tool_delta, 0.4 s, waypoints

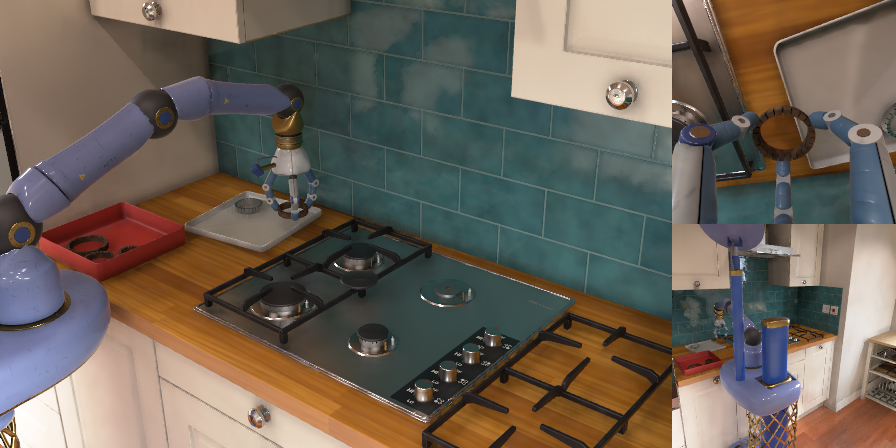R -123 807 1834, 0 100 0, -15 0 99, 64, tips 0 -40 146, 35 20 146, -34 19 146. Base. Camera 882, -1 42 91, 100 3 0

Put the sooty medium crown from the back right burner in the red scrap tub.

R651522499500500523485t500508498i489494497m509494498
